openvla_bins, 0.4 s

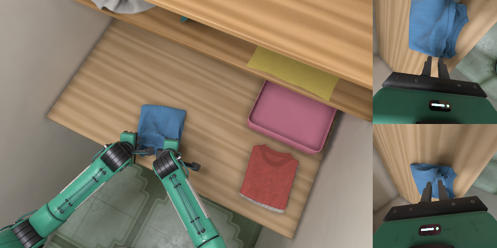R -54 86 1213, 2 -20 98, -10 97 20, 17. L -183 67 1223, 16 -17 97, -11 98 19, 17. Base. Camera 1265, -2 -36 -93

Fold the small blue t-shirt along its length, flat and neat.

130 109 130 88 124 130 39 131 110 130 89 122 131 39 128 128 128
